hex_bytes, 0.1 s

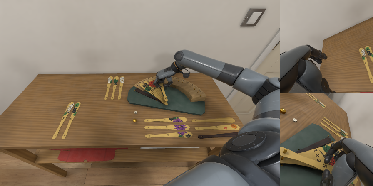R 133 511 548, 0 100 0, -99 0 16, 5, tips 17 30 107, 25 61 109, 6 44 67, -13 42 60. L -487 272 206, 0 100 0, 42 0 -91, 96, tips 17 13 122, 29 -106 123, 6 -107 125, -18 -107 121. Base. Head -25 46. Camera 567, 0 72 70, 100 0 0

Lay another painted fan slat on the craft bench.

7FA8007E0800800800FFF800800800800800800800800800800800800800800800800800800000800800800800800800800800800800800800800800800800800
